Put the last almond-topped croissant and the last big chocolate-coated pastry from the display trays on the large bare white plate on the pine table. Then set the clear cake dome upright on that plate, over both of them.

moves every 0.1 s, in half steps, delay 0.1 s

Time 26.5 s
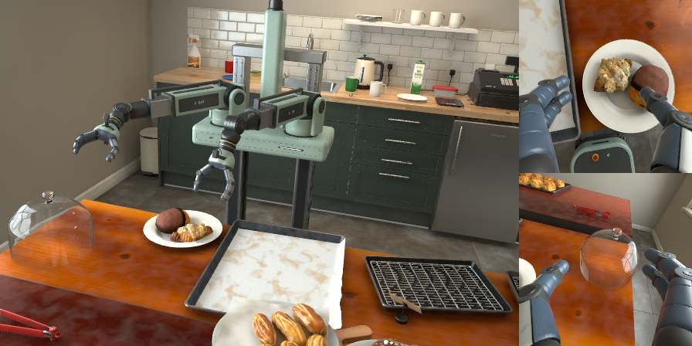C521 R365638635481537409403478511099t500441646i512558647m488558647e396614709 L472659617473584452409494540092t500555646i512446647m488446647e500609668

R467510369519538493500t500507499i500495500m500495500 L625494454506482495500
R465508370519538493500t500506500i500495500m500495500 L626494456506482495500
R466504372519536493500t500507500i500495500m500495500 L626494456506482495500
R470502383517532494500t500506500i500495500m500495500 L626494456506484495500
R473500400515528495500t500505500i500495500m500495500 L625494454506484495500
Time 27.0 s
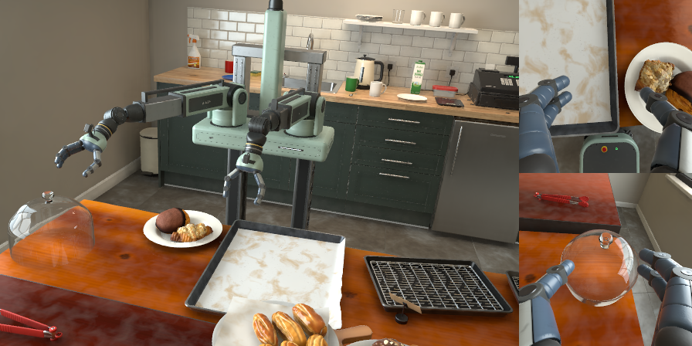C521 R358641608463551423407481532083t500450646i512550647m488550647e396610678 L498658608482587454404496529092t500555646i512446647m488446647e517606660

R480500423512522497500t500505500i500495500m500495500 L626494456506484495500
R487498446508516498500t500500499i500495500m500495500 L622494458506482495500
R492496470504510500500t500500499 L615494462506484495500
Rt500501500 L602494463506486495500
Rt500500501i500498500m500498500 L587494468505488496500
